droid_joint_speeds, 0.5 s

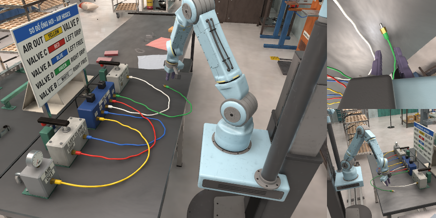R joints 27 29 -24 117 26 28 -40, 403 -350 82, 19 -17 -97, -68 -73 -1, 27. Torso joints 504. Base. Camera 199 798 692, 16 -80 -58, -98 -20 0

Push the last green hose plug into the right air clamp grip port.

[0.15, 0.06, 0.15, -0.03, 0.04, -0.05, -0.18, 0.63, 0.000, 0.000, 0.000, 0.000]
